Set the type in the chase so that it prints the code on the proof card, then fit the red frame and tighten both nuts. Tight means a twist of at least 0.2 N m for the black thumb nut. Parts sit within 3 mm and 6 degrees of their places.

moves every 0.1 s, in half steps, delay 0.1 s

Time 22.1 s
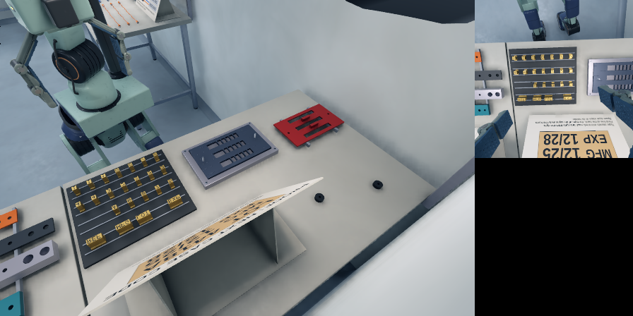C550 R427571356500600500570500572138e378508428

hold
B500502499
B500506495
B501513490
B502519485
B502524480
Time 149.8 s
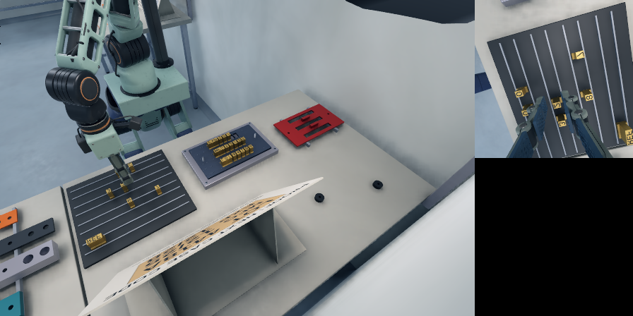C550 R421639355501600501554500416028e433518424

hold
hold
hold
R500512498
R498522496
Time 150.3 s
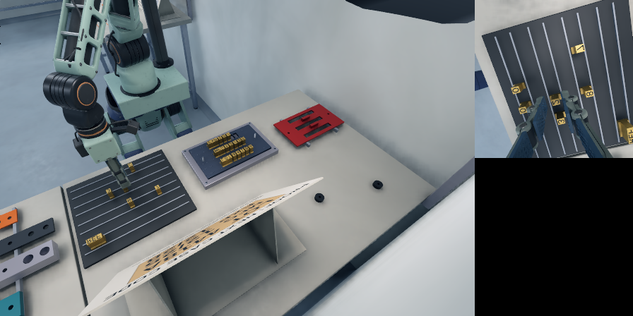C550 R418641354500600500554500416028e433519422

R498526496
R498522498
R500514500
R500508500
hold
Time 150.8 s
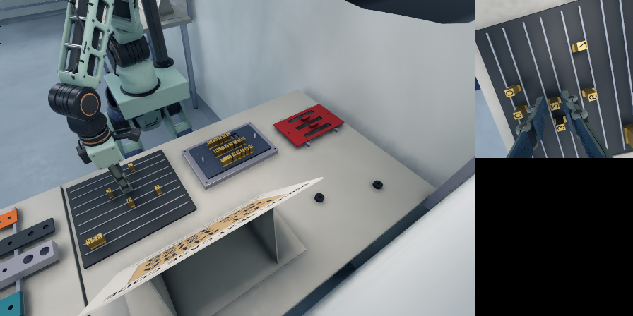C550 R418646353500600500554500416028e435521419

hold
R500500500500500500484
hold
hold
hold
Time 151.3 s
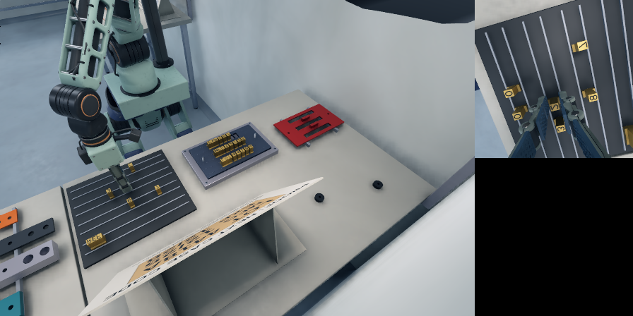C550 R418647353500600500554500416015e435521418

R500496500500500500497
R500474500
R502452502
R510444507
R523452515
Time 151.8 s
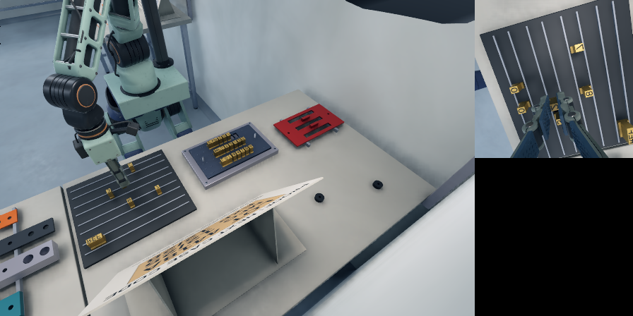C550 R418642353500600500554500416014e433519422

R546464529
R565476544
R579488553
R586496557
R590500559500500500500e503492544
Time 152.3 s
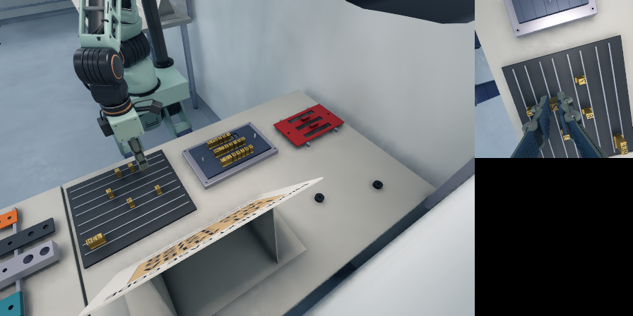C550 R434633364500600500554500416014e431514435

R592500560
R592500562
R590500561
R590500563
R590500561
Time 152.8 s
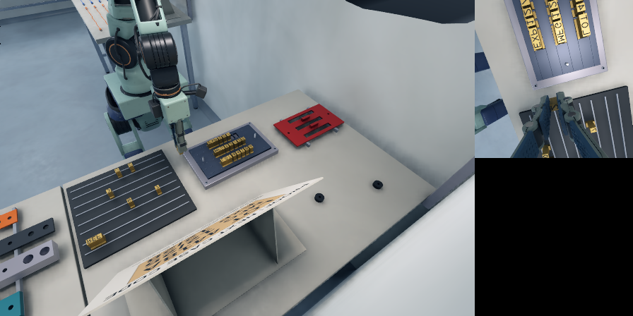C550 R457633378499600499554500416014e431512445

R592500560
R590500561
R588500559
R584500555
R571502548
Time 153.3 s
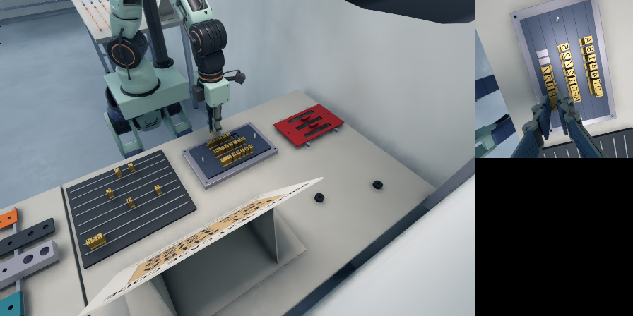C550 R481633394499600499554500416014e436513451

R557504541
R542506527
R527510516
R514508507
hold
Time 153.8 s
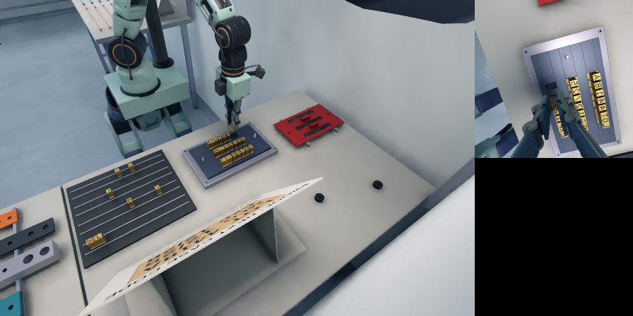C550 R496635404499600500554500416014e443515454

hold
hold
hold
R498510502
R498522502
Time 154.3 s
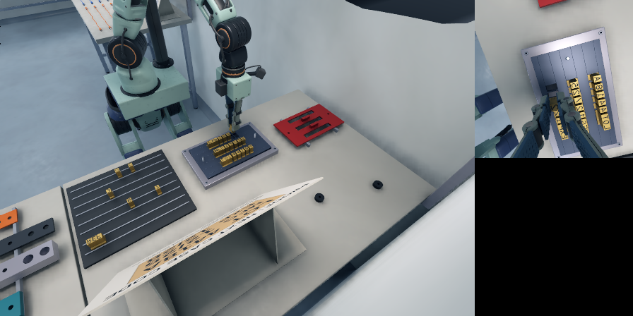C550 R496635404500600500554500416014e443516454

R498528502
R500526500
R500522500e516508503
R500518500e514506503
R500514502e508504501
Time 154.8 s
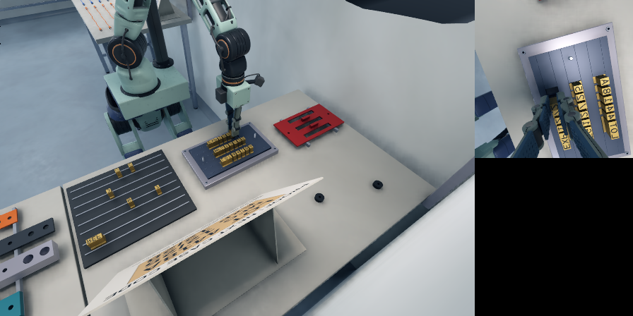C550 R496642404500600500554500416014e447517453

R500510500e506502500
R500508500e504502500
R500504500500500500514e502500500
hold
hold
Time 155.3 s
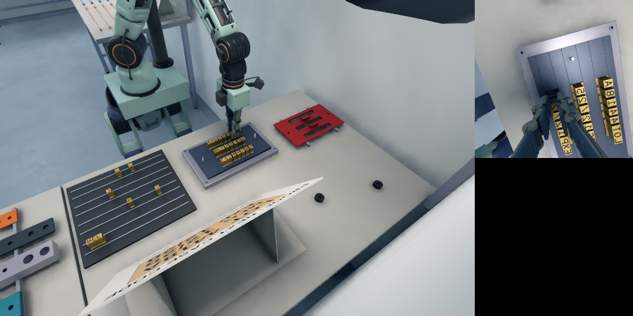C550 R496644404500600500554500416014e449518453

hold
R500496500
R500480500
R496464496
R485464485
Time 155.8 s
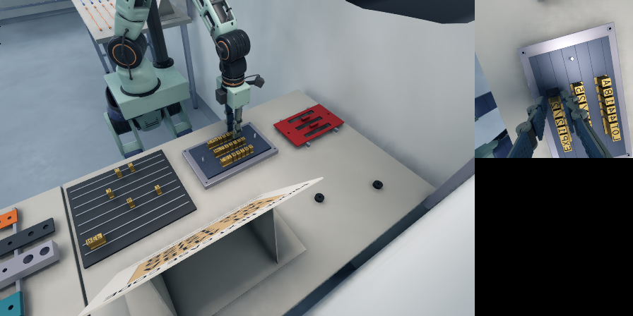C550 R496641404500600500554500416028e448518453

R470476472
R449488453
R434496438
R425500428
R421502427
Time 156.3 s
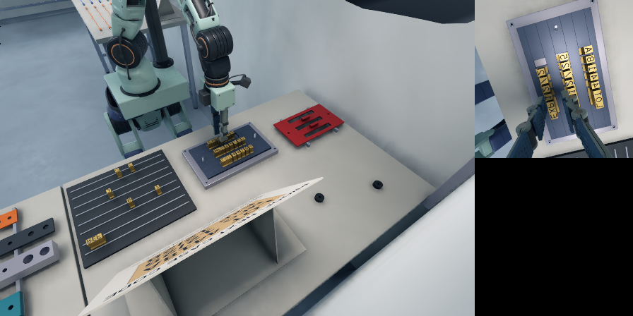C550 R485637395500600500554500416028e441515450

R421500427
R421500425
R421502425
R421502427
R421502427
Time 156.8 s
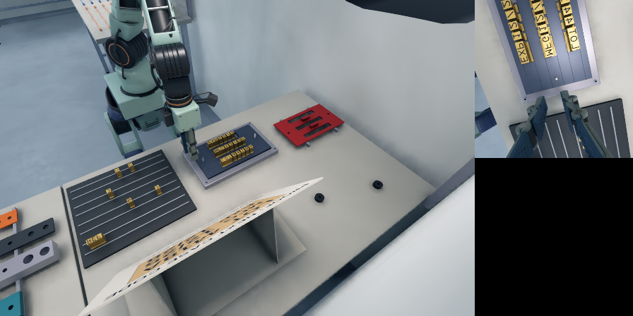C550 R462637373500600500554500416028e438515441

R421502427e509514457
R421502425
R423502427
R421502429
R428502432
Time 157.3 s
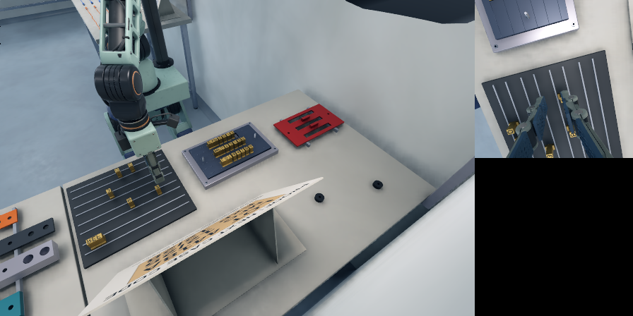C550 R442637355500600500554500416028e439519428

R436504442
R451508453
R466512468
R479516481
R491512491
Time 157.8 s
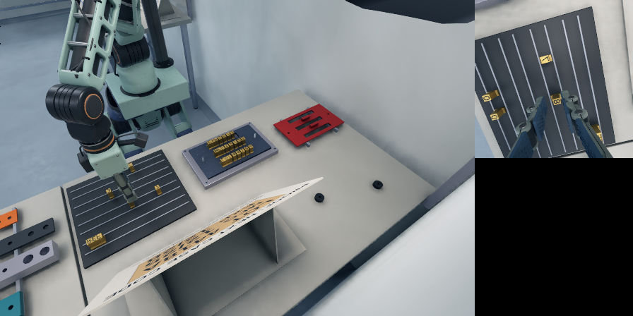C550 R426640341500600500554500416028e438524415

hold
hold
hold
R502512502
R504526502
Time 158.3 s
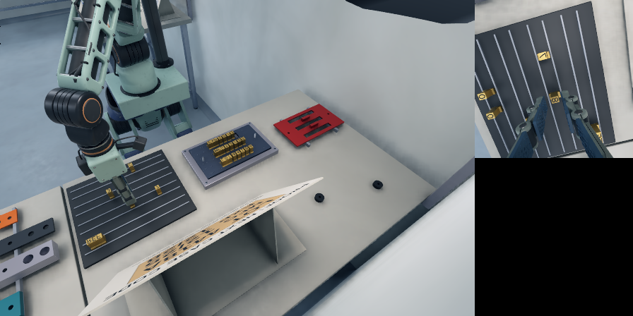C550 R426641340500600500554500416028e438525414

R502528500
R500522500
R500514500
R502508500
hold
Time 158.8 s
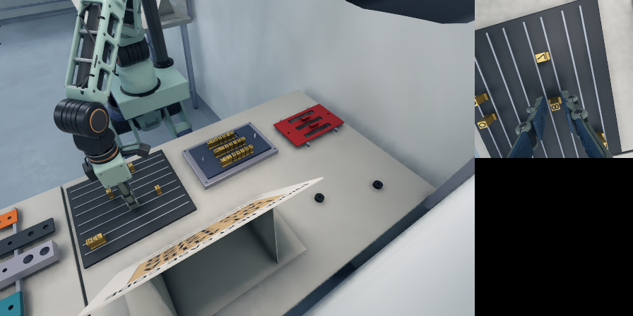C550 R426647340500600500554500416028e439527412

hold
R498500500500500500484
hold
hold
hold
R500496500500500500497
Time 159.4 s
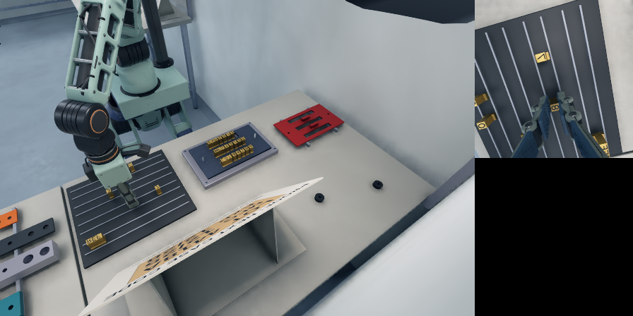C550 R426647340500600500554500416015e439527411

R500474500
R502450502
R513444509
R525450520
R545464539
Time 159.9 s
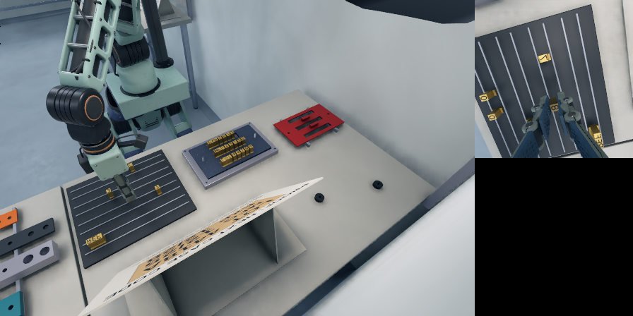C550 R427639341500600499554499416014e438524416

R564478558
R574490570
R581496575e506482560
R583500579
R583500577
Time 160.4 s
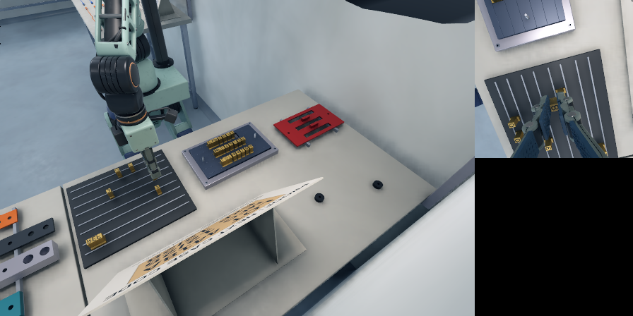C550 R444633356500600499554499416014e438517432

R583500575
R585500577
R583500577
R583500577
R583500577
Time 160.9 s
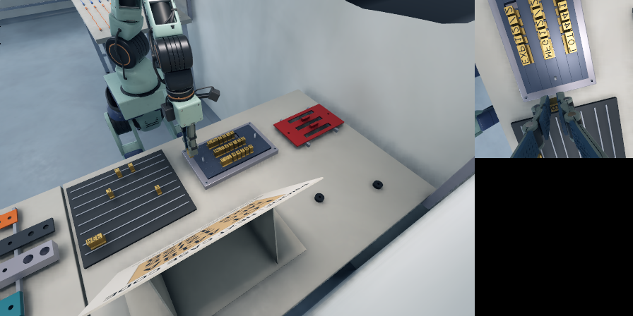C550 R465633375500600499554500416014e437514444

R583500577
R581500575
R579500571
R568502562
R555504553
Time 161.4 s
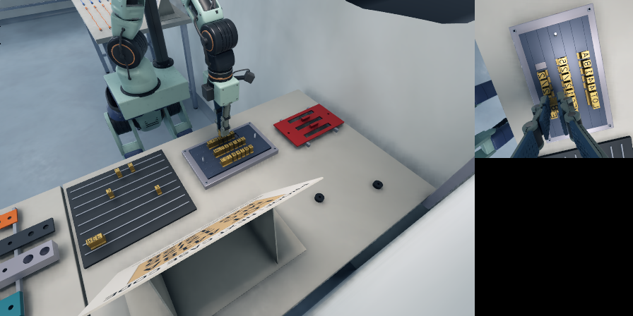C550 R490633397499600499554500416014e441515451

R540508538
R526510524
R513506511
hold
hold
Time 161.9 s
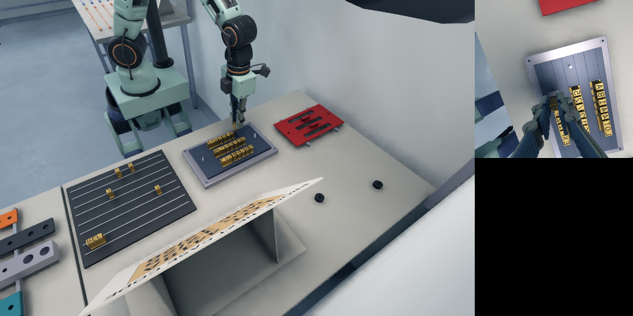C550 R499635406499600500554500416014e445516454

hold
R498512500e510504505
R498524500
R500530500
R500528498
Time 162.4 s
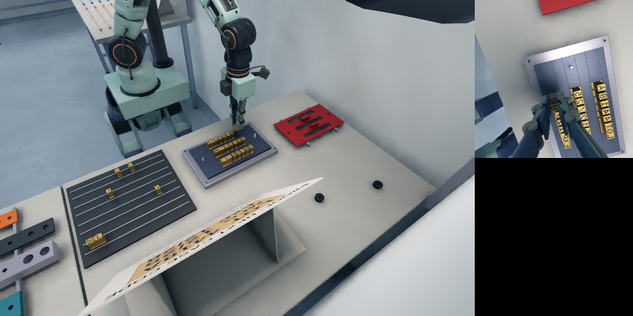C550 R499637407500600500554500416014e446517455

R498522500
R498516500
R500512500
R500512500
R500508500
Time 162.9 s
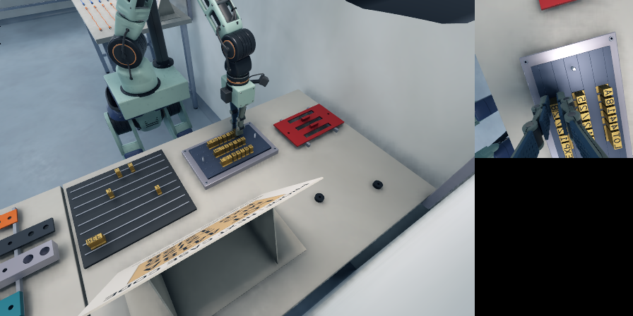C550 R499643406500600500554500416014e450519454

R500504500500500500514
hold
hold
hold
R500496500
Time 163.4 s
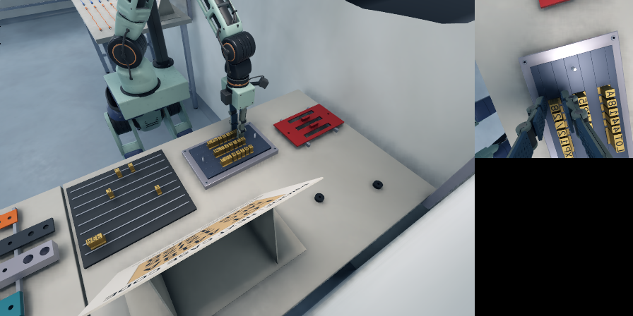C550 R499644406500600500554500416028e451519454

R500480500
R504464502
R520464505
R541474509
R565488516
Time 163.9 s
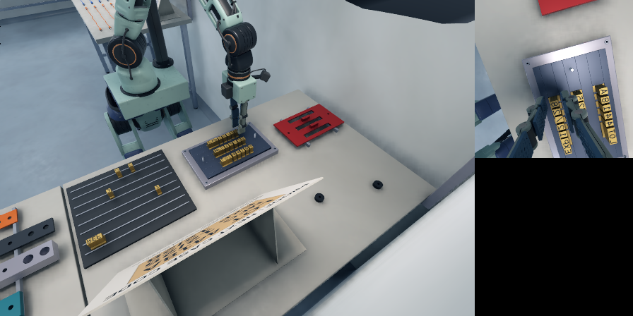C550 R501638407500600500554500416028e448518455

R586498523500502500540
R600504526500502500540
R604506528500500498540
R604504528500500498540
R604504528500500498540
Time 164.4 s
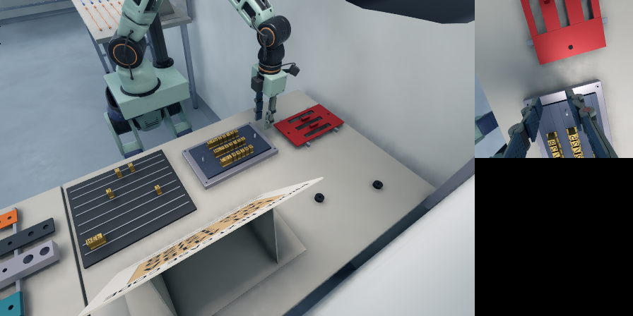C550 R521637412499600500553500415044e461526457

R606506527500500498540
R606506525500500498540
R602508524500500498540
R596510524502500498531
R581518521
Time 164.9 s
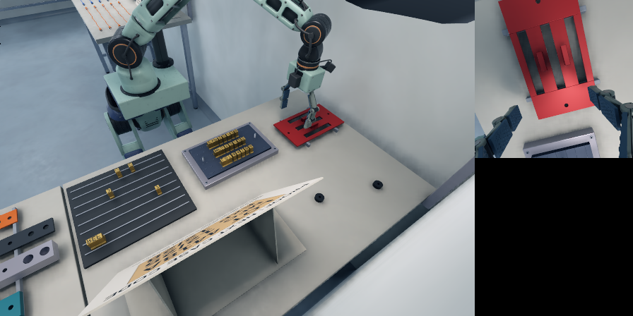C550 R552638419499600499553500415121e478542457

R565524516
R541528509
R520524505
R506514500
R502504500
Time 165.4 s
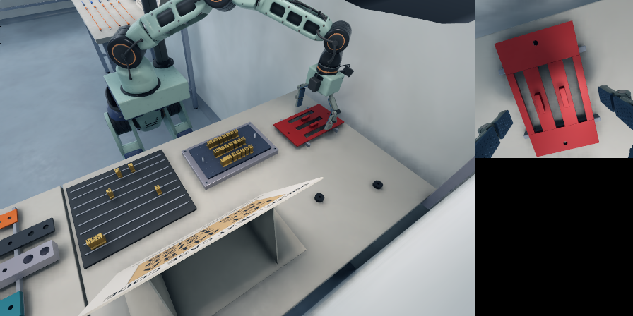C550 R567645423499600500553501415138e488557454

hold
R500500500
R498502500
R494510502
R492520504
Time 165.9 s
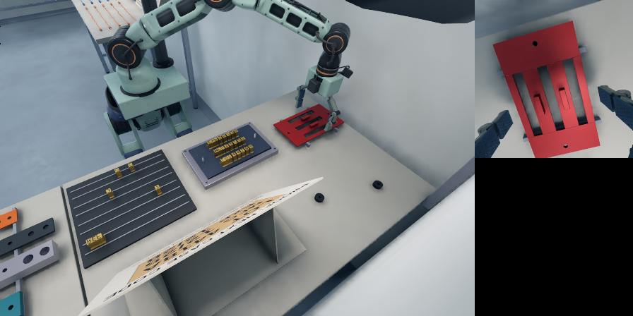C550 R567646423500600500553500415138e488557454

R494526502
R498526500
R498522500
R500516500
R500512500
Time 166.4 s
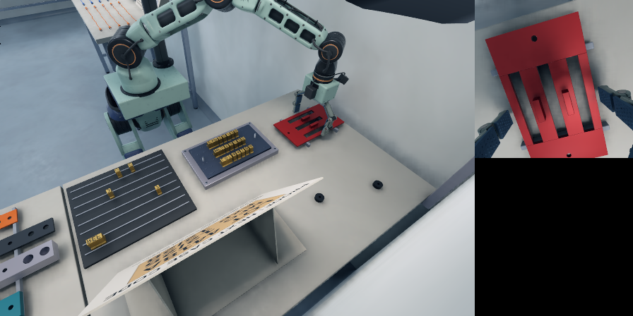C550 R566652424500600500553500415138e488557455

hold
R500502500
hold
R500500500500498500460
R500500500500498500460
R500500500500500500460
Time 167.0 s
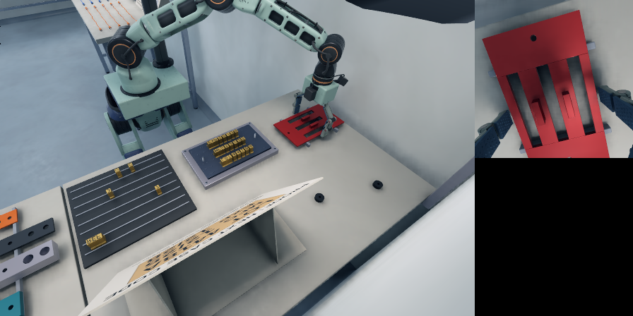C550 R566653424500600500554500416138e488558455

R500500500500500500460
R500500500500500500490
R500502500500500500490
R500490500500500500490
R500470500
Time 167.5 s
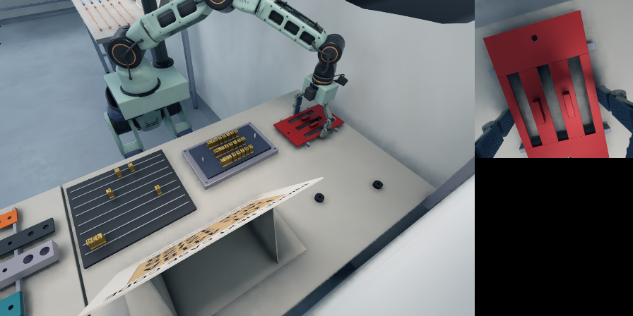C550 R566653424500600500554500416132e488558455

R494450496
R484440493e483468509
R465450484e475456510
R446466473
R430482464
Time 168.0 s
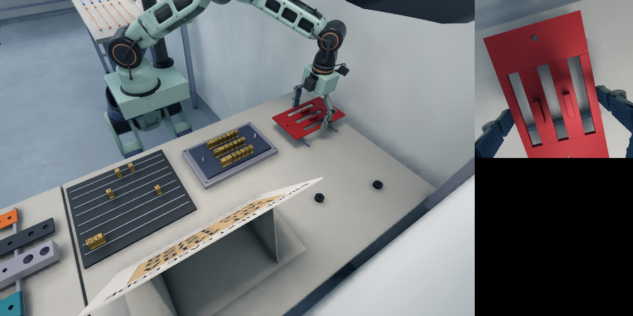C550 R564643423500600500554500416131e484551456

R421490461
R419494461
R419496461
R417496461
R415496461
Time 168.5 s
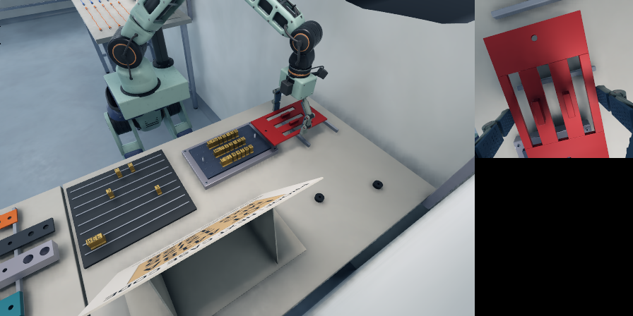C550 R542640412501600500554500416131e473536455

R419496461
R417496459
R417496461
R418498463
R417498461
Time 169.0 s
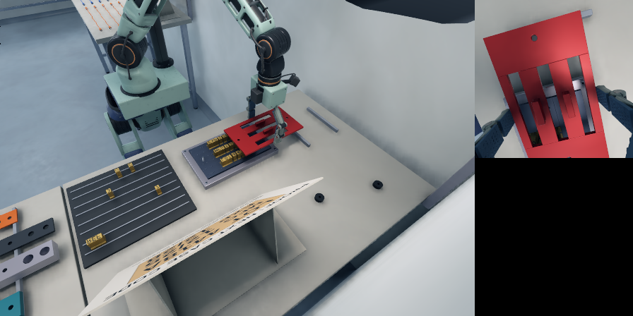C550 R519640402501600501554500416131e462526451

R419496461
R426498463
R436500470
R448504477
R465508484
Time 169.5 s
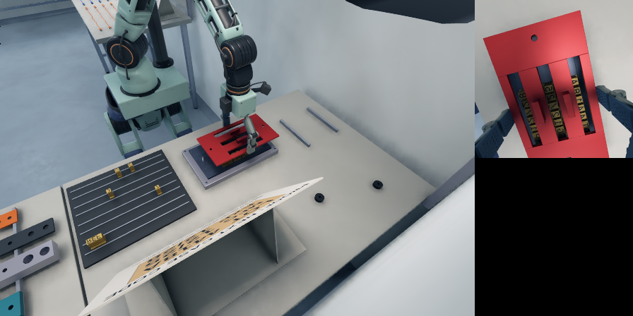C550 R498641392501600501554500416131e452520447

R481508491
R494504496
R498498500498500500500
hold
hold
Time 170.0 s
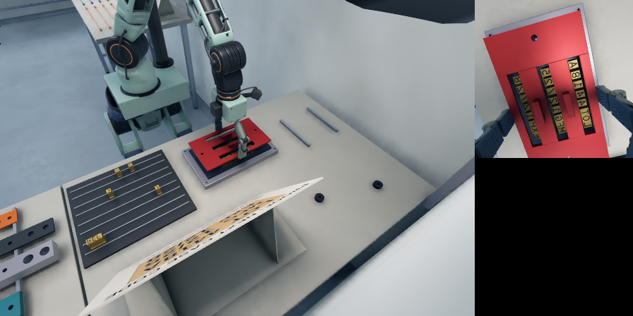C550 R493643390500600500554500416131e451520446

R502500498
R502502498
R502504500
R500506500
R500508500
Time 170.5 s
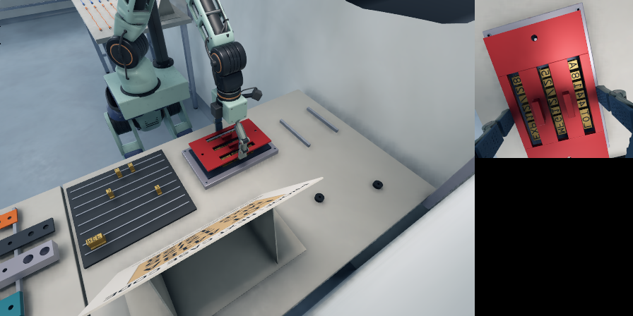C550 R493643390500600500554500416131e451520446

R500508502
R498508502
R498508500
R500504500
hold
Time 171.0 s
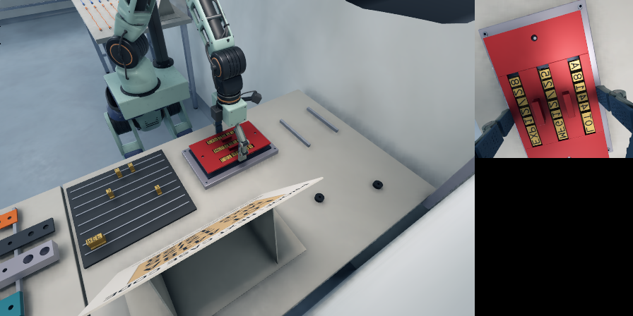C550 R493646390500600500554500416131e453521445

hold
hold
R500504500
R500512500
R498512500
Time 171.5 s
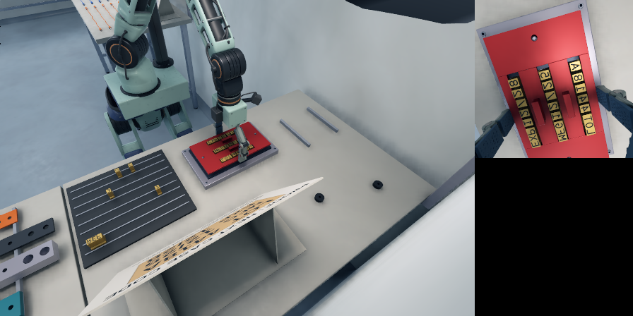C550 R493647390500600500554500416131e453521445

R498508500
R500504500
R500504500500500500510
hold
hold
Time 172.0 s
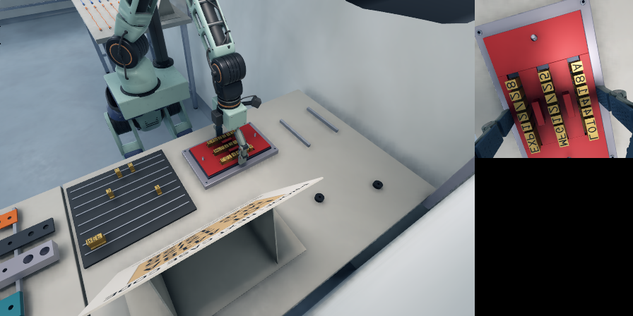C550 R493650390500600500554500416135e455522444

hold
R500496500
R500474500
R500448500
R502438498500506500500
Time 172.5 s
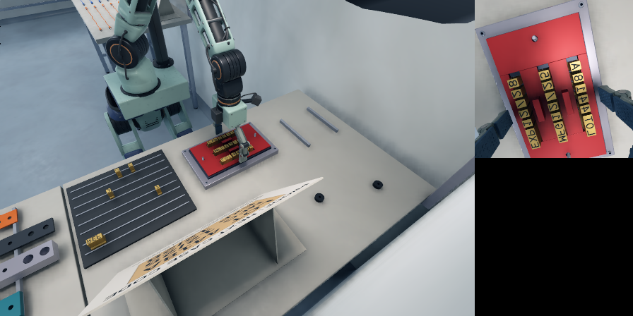C550 R493646390500600500554500416138e454522445

R508444496500512500500e485490517
R527458482500522500500
R546474469500530502460
R567490452502536502460
R584500441500540500460
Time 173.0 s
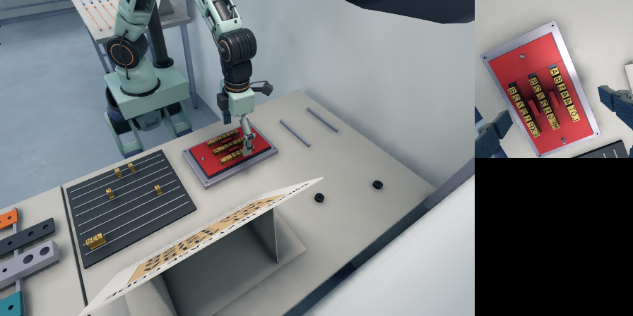C550 R500634385500600500537500407137e453521447

R590506436500542496460
R594506436500542492460
R594504434501542486460
R594506434499542482460
R596504432497542480461
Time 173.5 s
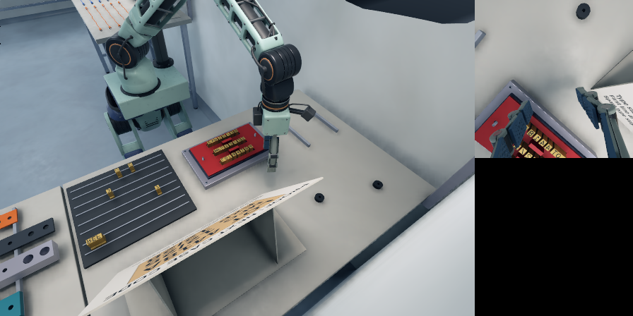C550 R523635369504600501502500400079e471538436

R594504434497538478500
R594508434495534476500
R588514438493528476500
R575526451493516476500
R558534462493506478500
